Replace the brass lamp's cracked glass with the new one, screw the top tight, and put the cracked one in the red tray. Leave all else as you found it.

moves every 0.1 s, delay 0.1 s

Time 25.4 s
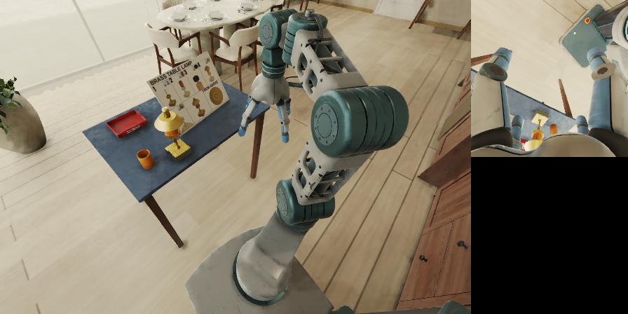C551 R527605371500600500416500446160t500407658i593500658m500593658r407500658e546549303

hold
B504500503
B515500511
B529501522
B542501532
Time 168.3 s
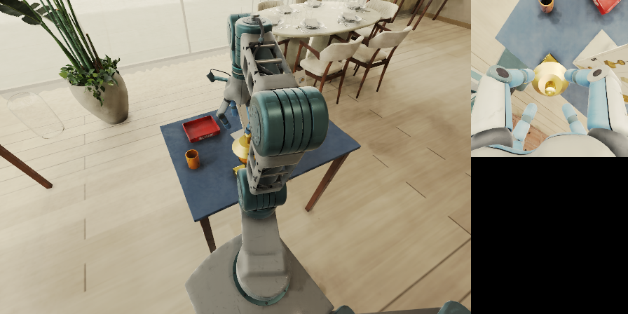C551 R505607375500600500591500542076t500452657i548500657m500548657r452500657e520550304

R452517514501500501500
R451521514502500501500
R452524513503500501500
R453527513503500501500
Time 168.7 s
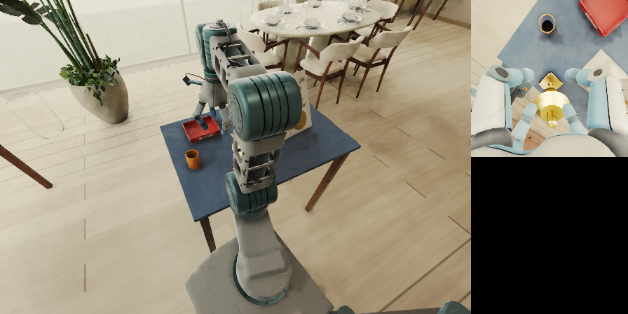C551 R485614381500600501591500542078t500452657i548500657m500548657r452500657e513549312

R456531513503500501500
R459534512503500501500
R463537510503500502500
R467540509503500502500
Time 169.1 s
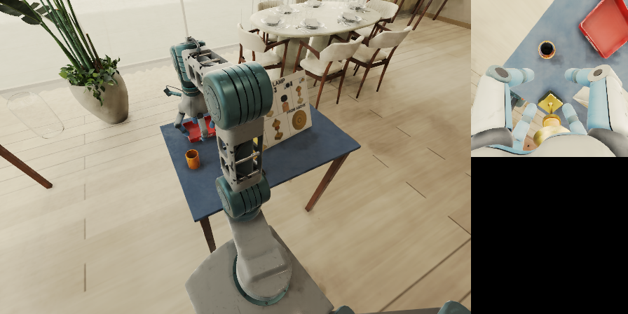C551 R467628387499600504591499542078t500452657i549500657m500548657r452500657e503549321

R474542508503500502500
R479544506503500501500
R486543504503500501500
R491541503503499501500
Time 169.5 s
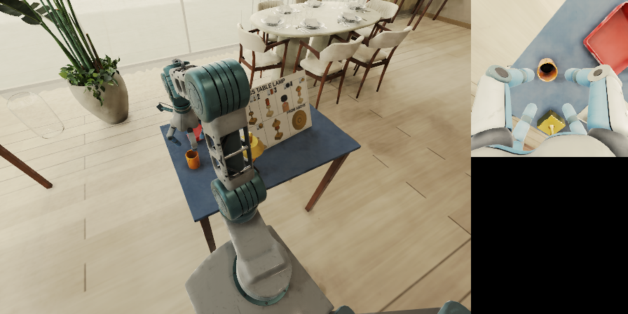C551 R456646390498600507591499542078t500452657i549500657m500548657r452500657e494551329

R496533502e495506513
R498525500501500501500
R501514500
hold
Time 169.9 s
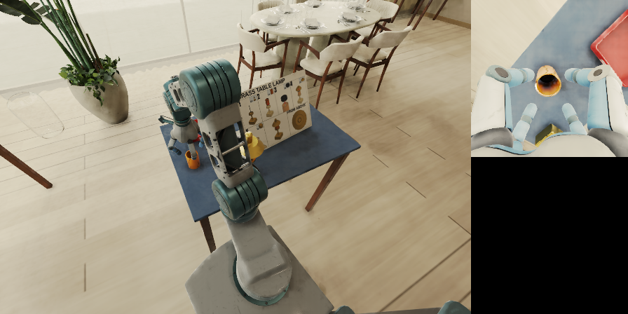C551 R454659390497600509591499542078t500452657i549500657m500548657r452500657e490554334

hold
hold
hold
hold
R500508500
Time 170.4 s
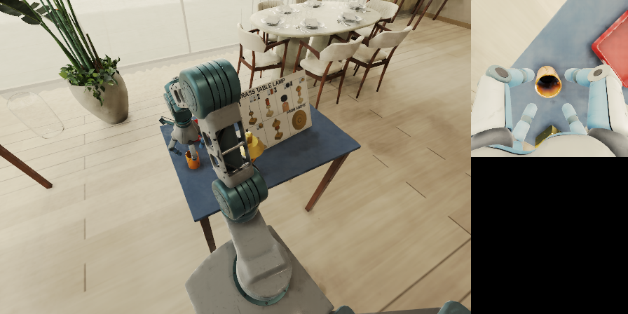C551 R454659391497600509591499542078t500452657i549500657m500548657r452500657e490554335

R499516501
R499520501
R500520500
R501517499
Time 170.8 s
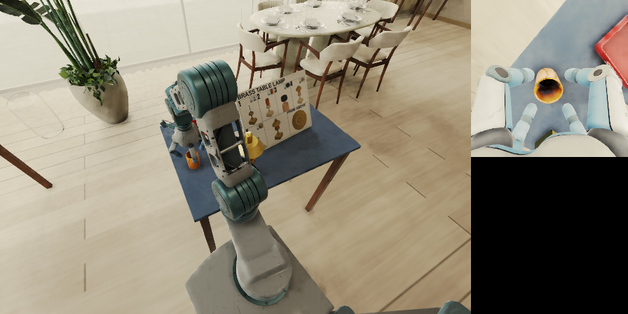C551 R454665391497600509591499542078t500452657i549500657m500548657r452500657e488556337

R500512500
R500506500
R500502500
hold
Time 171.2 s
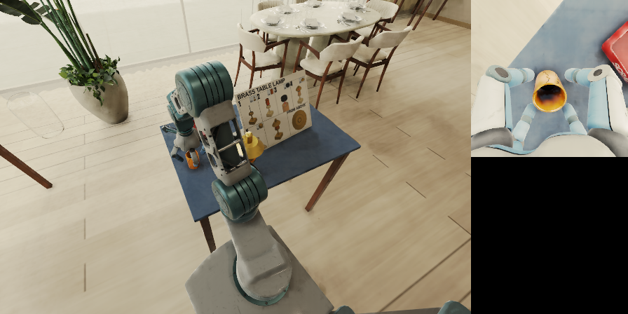C551 R454670391497600509591499542078t500452657i549500657m500548657r452500657e486557340

hold
Rt500512500i489500500m500489500r511500500
hold
Rt500512500i489500500m500489500r511500500
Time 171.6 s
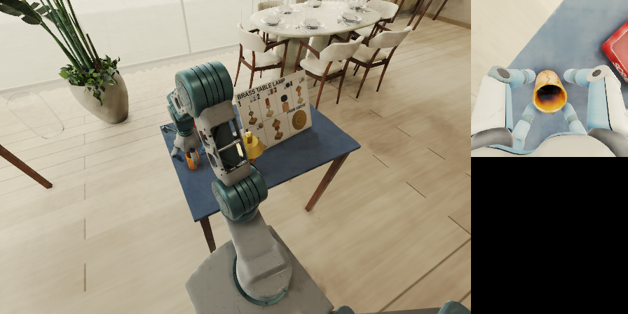C551 R454670391497600509591499542067t500458657i544500657m500544657r456500657e486557340

Rt500511500i489500500m500489500r511500500
Rt500505500i490500500m500490500r510500500
Rt500502499i498500499m500497499r504500499
Rt500507496i491500496m500489495r511500495
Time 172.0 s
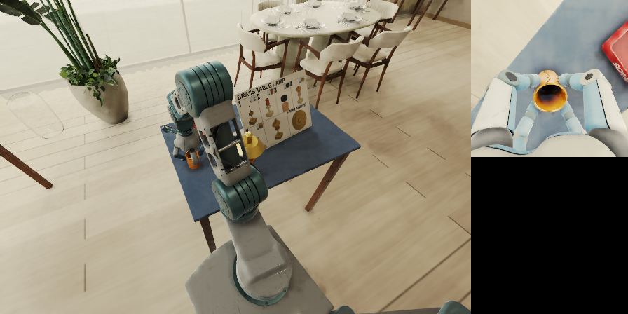C551 R454670391497600509591499542052t500465658i535500658m500536658r464500658e486557340

Rt500512495i483500493m500482493r518500492
Rt500512495i483500493m500481492r519500492
Rm500482493
hold
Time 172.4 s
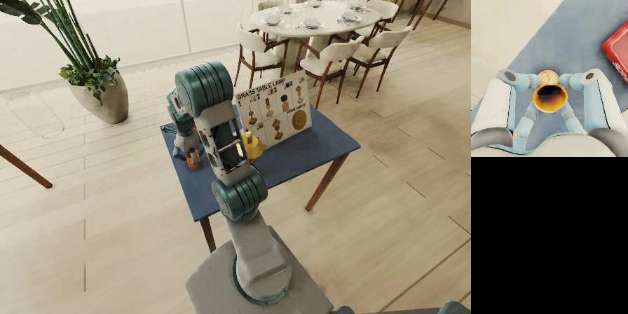C551 R454670391497600509591499542050t500466657i534500657m500535657r465500657e486557340

hold
R500491501
R500483505
R502478518
R504478532
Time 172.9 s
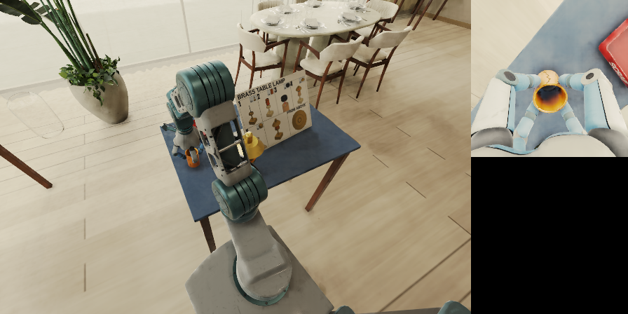C551 R454667392497600509591499542050t500466656i534500656m500535657r465500657e487557339

R504480544
R505484550
R505487553
R505489555
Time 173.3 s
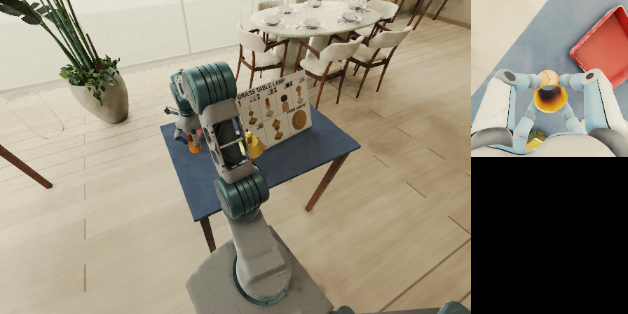C551 R456658408497600509591499542050t500466656i534500656m500535657r465500657e488560346

R505490554
R504492553
R504496549
R503501542
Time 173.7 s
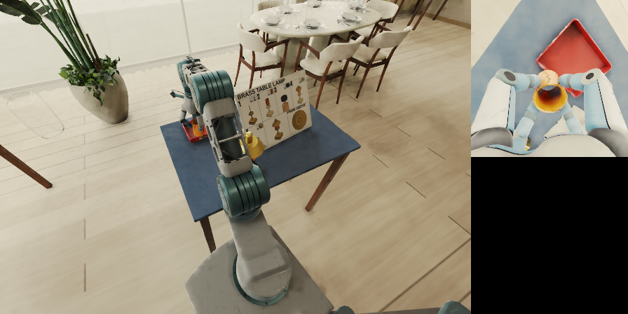C551 R458654431497600508591499542050t500466656i534500656m500535657r465500657e487573361

R502508530
R501511519
R500508510
hold
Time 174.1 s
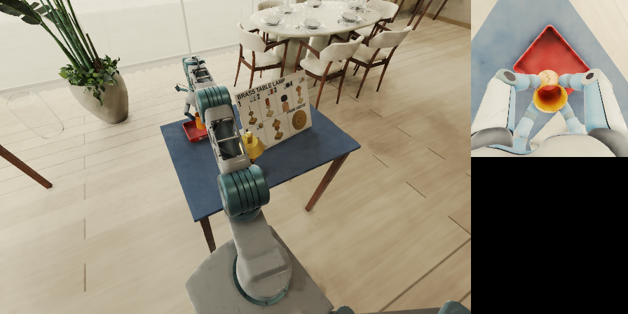C551 R460657444497600508591499542050t500466656i534500656m500535657r465500657e486589371

hold
hold
hold
R500508500
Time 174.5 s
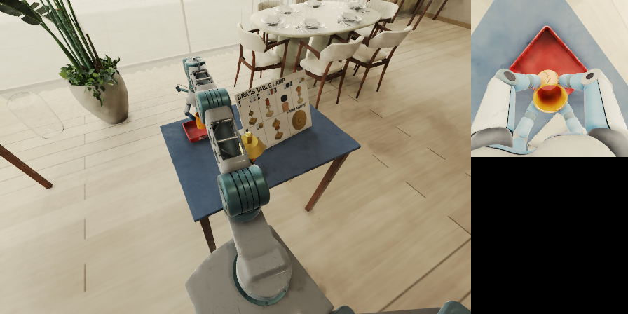C551 R460658445497600509591499542050t500466656i534500656m500535657r465500657e486590371

R500516500
R500521500
R500521501
R500517500
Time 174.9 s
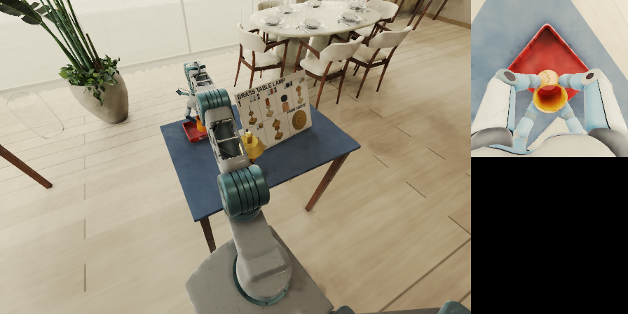C551 R460664445497600509591499542050t500466656i534500656m500535657r465500657e486591372

R500512500
hold
R500501500
R500500500
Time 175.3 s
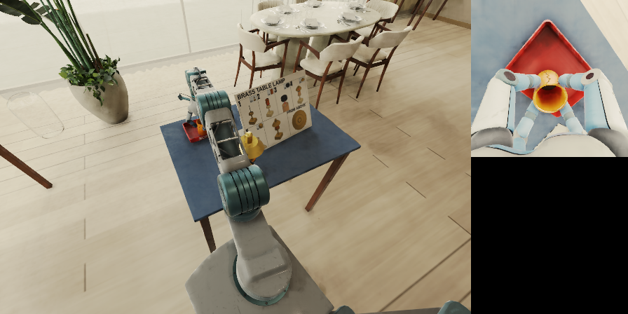C551 R460669445497600509591499542050t500466656i534500656m500535657r465500657e486593372

hold
Rt500508498i488500496m500486495r514500495
Rt500503500i496500499m500495499r505500499
R500499500t500499500i501500500m500501500r499500500
R500498500t500497500i503500500m500503500r497500500
R500497500t500495500i505500500m500505500r495500500
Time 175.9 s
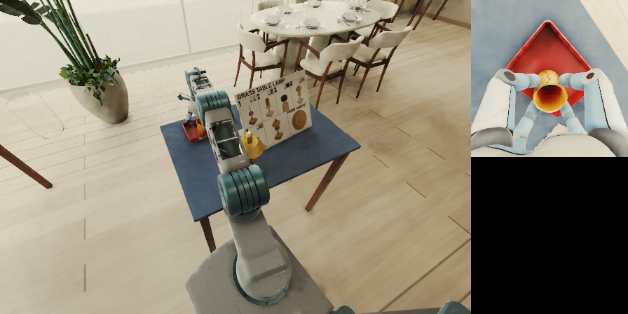C551 R460669445497600509591499542053t500465657i536500657m500537657r464500657e486593372

R500489500t500482500i518500500m500518500r483500500
R500479499t500483500m500516500r483500500
R501468497
R503462493i505500500
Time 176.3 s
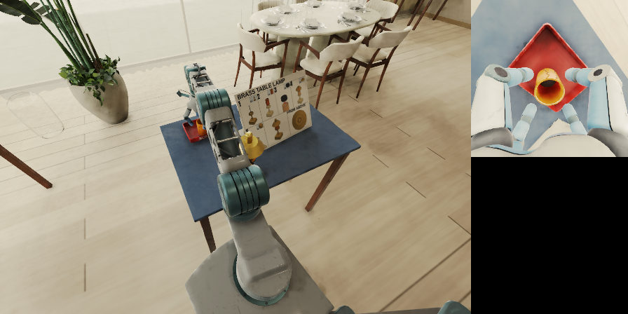C551 R460663445497600509591499542085t500448657i551500657m500552657r449500657e486591372

R507464482r498500500
R510471471
R512476465
R513481464
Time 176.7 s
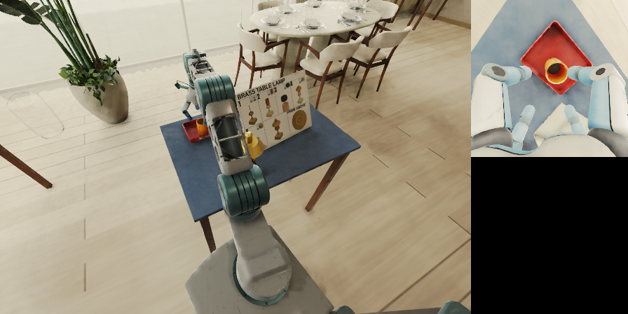C551 R463649436497599510591499542089t500446657i554500657m500554657r446500657e488577364

R512486469e515471474
R509489476
R505494487
R501498495
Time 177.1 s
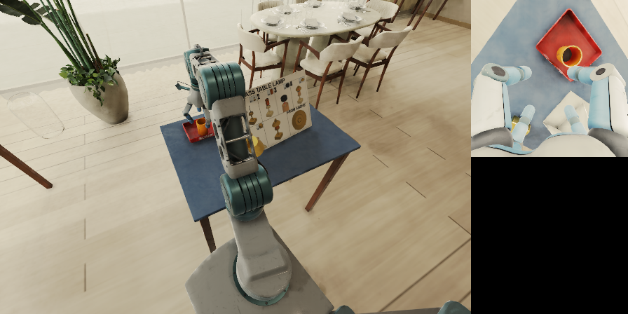C551 R467643425497599510591499542089t500446657i554500657m500554657r446500657e494563353

hold
hold
hold
hold
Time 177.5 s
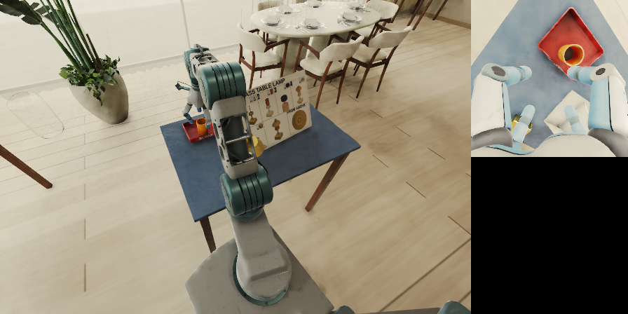C551 R467643424497600509591499542089t500446657i554500657m500554657r446500657e494563352

hold
hold
hold
hold
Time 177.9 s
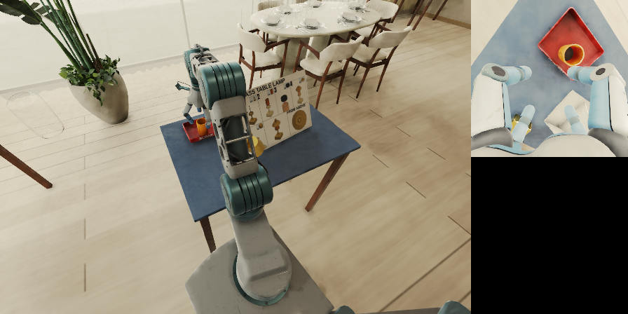C551 R467643424497600509591499542089t500446657i554500657m500554657r446500657e494563352

hold
hold
